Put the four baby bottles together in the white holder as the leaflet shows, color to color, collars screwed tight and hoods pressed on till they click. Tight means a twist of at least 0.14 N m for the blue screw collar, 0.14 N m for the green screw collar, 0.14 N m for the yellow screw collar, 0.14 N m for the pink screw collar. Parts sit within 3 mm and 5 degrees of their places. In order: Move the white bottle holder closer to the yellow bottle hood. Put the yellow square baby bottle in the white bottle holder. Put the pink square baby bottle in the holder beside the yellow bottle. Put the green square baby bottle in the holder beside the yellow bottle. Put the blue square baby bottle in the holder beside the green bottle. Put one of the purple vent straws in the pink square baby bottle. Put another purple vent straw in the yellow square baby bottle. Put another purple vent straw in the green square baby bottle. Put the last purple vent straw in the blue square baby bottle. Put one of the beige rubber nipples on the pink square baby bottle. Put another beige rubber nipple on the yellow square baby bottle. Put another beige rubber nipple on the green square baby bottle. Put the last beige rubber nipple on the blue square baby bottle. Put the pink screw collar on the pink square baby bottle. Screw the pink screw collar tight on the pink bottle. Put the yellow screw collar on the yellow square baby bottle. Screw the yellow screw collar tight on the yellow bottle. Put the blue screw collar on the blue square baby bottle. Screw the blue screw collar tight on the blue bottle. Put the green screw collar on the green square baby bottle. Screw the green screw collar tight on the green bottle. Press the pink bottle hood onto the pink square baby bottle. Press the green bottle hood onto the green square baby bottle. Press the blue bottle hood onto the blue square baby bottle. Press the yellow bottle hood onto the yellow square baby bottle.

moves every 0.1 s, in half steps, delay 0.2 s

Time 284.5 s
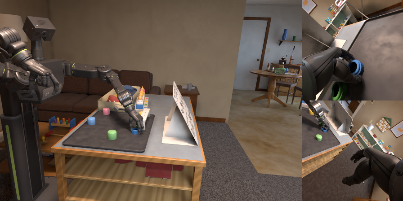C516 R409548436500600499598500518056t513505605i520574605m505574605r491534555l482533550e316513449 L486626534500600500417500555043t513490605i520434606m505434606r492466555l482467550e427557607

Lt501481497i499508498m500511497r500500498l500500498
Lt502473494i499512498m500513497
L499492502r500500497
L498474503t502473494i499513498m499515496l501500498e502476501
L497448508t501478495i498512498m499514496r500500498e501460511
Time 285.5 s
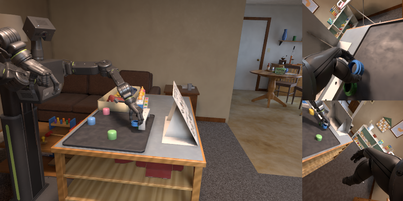C516 R409548436500600500598500518056t513505605i520574605m505574605r491534555l482533550e316513449 L486613538500600500416500555041t513489605i520435605m505435606r492466550l482467545e428549611

L501428620499464502500t502473494m500514496l500499499
L502442628502460501500
L502456635502458501500r500499499l500499499
L502466638502460501500e468470587
L501472640502460501500e465476584
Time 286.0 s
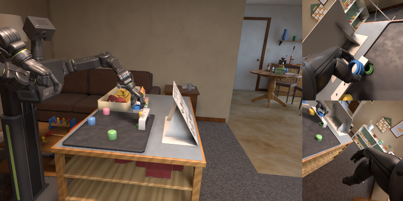C516 R409548436500600500598500518056t513505605i520574605m505574605r491534555l482533550e316513449 L486596563500600500405500533041t513489605i520436605m505435606r492465548l482466543e423535633

L503478641502462501500e463482580
L501480642502462501500e460486578
L501480642500462500500e457488575
L500480641500462500500e457494573
L501480640500462500500e456494567
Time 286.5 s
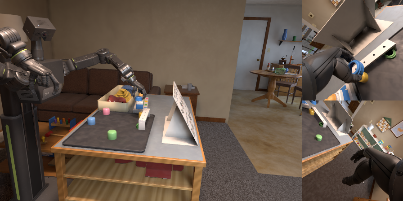C516 R409548436500600500598500518056t513505605i520574605m505574605r491534555l482533550e316513449 L487590591500600500400500506041t513489605i520436605m505435606r492465547l482465543e415531650

L501482637502462501500e456496560
L500486634502462501500e460500552
L500494621502466501500e466506544
L500510601502474501500e473510535
L501522571500482500500
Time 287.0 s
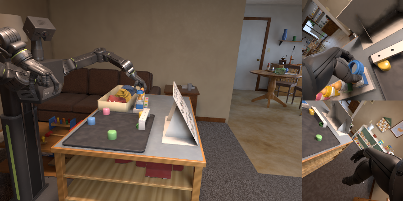C516 R409548436500600499598500518056t513505605i520574605m505574605r491534555l482533550e316513449 L487587619500600500402500479041t513489605i520436605m505435606r492465547l482465543e407531663

L499528540t501476495i499510498m500513496r499499499
L498526519t501481497i499508499m500511497
hold
L498510503
hold
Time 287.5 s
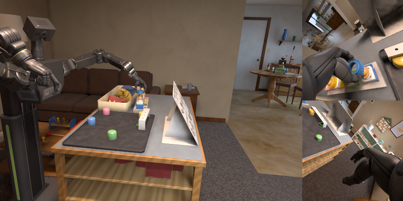C516 R409548436500600499598500518056t513505605i520574605m505574605r491534555l482533550e316513449 L488591628500600499404500472041t513489605i520436605m505435606r491464547l482465543e404533666

hold
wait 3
L498502499
L497502498
hold
hold
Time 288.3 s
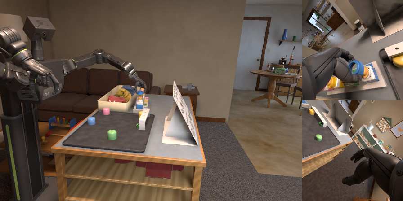C516 R409548436500600499598500518056t513505605i520574605m505574605r491534555l482533550e316513449 L488592628500600500404500472041t513489605i520436605m505435606r491464547l482465543e405534666

hold
L499516494513500503500
L500532487527500508500e534508466
L502542484535500510500
L501542486535500510500
L500536493525500507500
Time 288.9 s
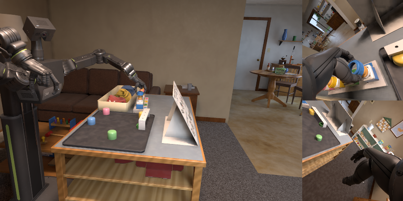C516 R409548436500600499598500518056t513505605i520574605m505574605r491534555l482533550e316513449 L488594627498600506404500472041t513489605i520436605m505435606r491464547l482465543e407534664

L497528498
L495520504
L495514506
L497510508497500498500
L497508510491500498500
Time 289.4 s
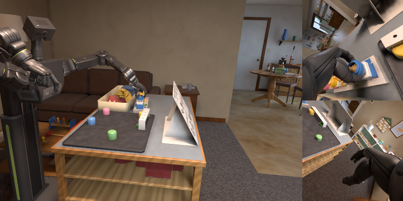C516 R409548436500600499598500518056t513505605i520574605m505574605r491534555l482533550e316513449 L488601626493597522404500472041t513489605i520436605m505435606r491464547l482465543e412536658

L497508510478500493500
L494510511467500490500
L495508509469500491500
L495506506478500493500
hold
